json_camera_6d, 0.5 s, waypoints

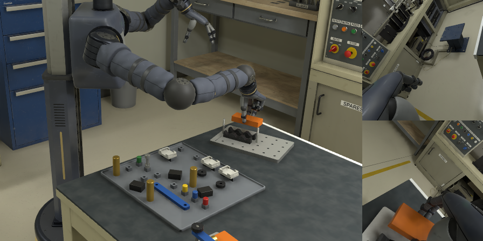R 247 -13 1837, -4 91 40, 52 -32 79, 40, tips 15 20 124, 24 75 125, 6 75 125, -10 42 56, -22 42 51. L 77 -346 2134, -3 91 41, -100 -2 -4, 96, tips 15 12 123, 21 -106 124, 4 -106 125, -12 -107 122, -28 -104 102. Base. Camera 802, 3 -91 -41
{"right": {"position": [0.247, -0.013, 1.837], "rotation": [-0.851, -0.244, 0.464, 0.523, -0.324, 0.789], "gripper": 0.040, "thumb": [0.015, 0.020, 0.124], "index": [0.024, 0.075, 0.125], "middle": [0.006, 0.075, 0.125], "ring": [-0.010, 0.042, 0.056], "little": [-0.022, 0.042, 0.051]}, "left": {"position": [0.077, -0.346, 2.134], "rotation": [0.027, 0.406, -0.913, -0.999, -0.018, -0.037], "gripper": 0.096, "thumb": [0.015, 0.012, 0.123], "index": [0.021, -0.106, 0.124], "middle": [0.004, -0.106, 0.125], "ring": [-0.012, -0.107, 0.122], "little": [-0.028, -0.104, 0.102]}, "base": [0.000, 0.000, 0.000]}

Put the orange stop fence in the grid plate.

{"right": {"position": [0.248, 0.005, 1.844], "rotation": [-0.853, -0.238, 0.465, 0.521, -0.331, 0.787], "gripper": 0.025, "thumb": [0.017, 0.046, 0.117], "index": [0.023, 0.061, 0.123], "middle": [0.005, 0.062, 0.121], "ring": [-0.010, 0.042, 0.056], "little": [-0.021, 0.041, 0.051]}, "left": {"position": [0.076, -0.346, 2.133], "rotation": [0.027, 0.406, -0.914, -0.999, -0.018, -0.037], "gripper": 0.096, "thumb": [0.015, 0.012, 0.123], "index": [0.021, -0.106, 0.124], "middle": [0.004, -0.106, 0.125], "ring": [-0.012, -0.107, 0.122], "little": [-0.028, -0.104, 0.102]}, "base": [0.000, 0.000, 0.000]}
